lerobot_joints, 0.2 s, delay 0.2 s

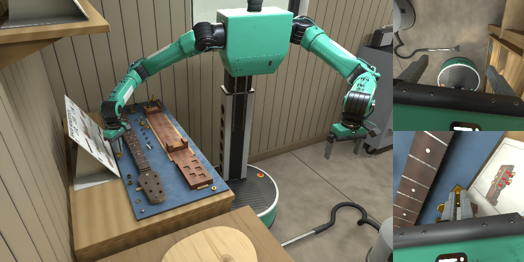R joints -37 54 38 93 62 -86 -72, 299 -713 69, 2 0 -100, 80 -60 1, 8. L joints 68 21 -66 72 66 -98 45, 702 130 197, 0 0 -100, 0 -100 0, 110. Torso joints 790. Base. Camera 1442 -556 833, -84 16 -52, 19 98 -2
{"right_j1.pos": -36.9, "right_j2.pos": 53.8, "right_j3.pos": 37.6, "right_j4.pos": 93.4, "right_j5.pos": 61.9, "right_j6.pos": -85.9, "right_j7.pos": -71.5, "right_grip.pos": 7, "left_j1.pos": 68.2, "left_j2.pos": 21.3, "left_j3.pos": -66.2, "left_j4.pos": 72.1, "left_j5.pos": 65.8, "left_j6.pos": -97.6, "left_j7.pos": 44.9, "left_grip.pos": 100, "t1.pos": 790.0, "forward.pos": 0.0, "left.pos": 0.0, "turn_left.pos": 0.0}

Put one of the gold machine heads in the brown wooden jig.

{"right_j1.pos": -38.2, "right_j2.pos": 54.4, "right_j3.pos": 40.9, "right_j4.pos": 95.3, "right_j5.pos": 63.0, "right_j6.pos": -88.8, "right_j7.pos": -71.0, "right_grip.pos": 0, "left_j1.pos": 68.2, "left_j2.pos": 21.3, "left_j3.pos": -66.2, "left_j4.pos": 72.1, "left_j5.pos": 65.8, "left_j6.pos": -97.6, "left_j7.pos": 44.9, "left_grip.pos": 100, "t1.pos": 790.0, "forward.pos": 0.0, "left.pos": 0.0, "turn_left.pos": 0.0}
